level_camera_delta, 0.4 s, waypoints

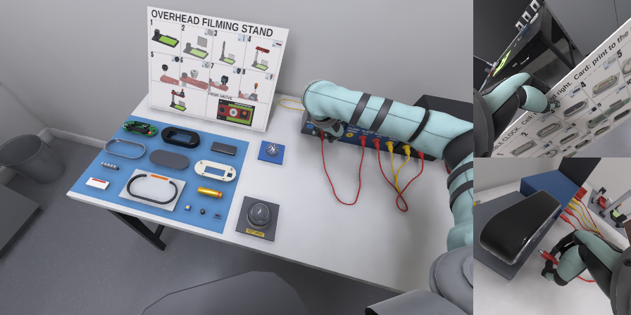R 288 489 423, -9 96 26, 95 16 -26, 2, tips 14 28 90, 16 47 92, 6 37 53. L -563 552 -431, 1 100 0, 97 -1 24, 0, tips 12 -38 104, 17 -48 105, 3 -48 105. Base. Head -14 46. Camera 1319, 3 82 57, 100 -4 0

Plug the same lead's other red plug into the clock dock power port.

R502501509500500500498t501505498i501495497m500500500 L500499500500501500500t503475486i500517491m501508496 B500499501
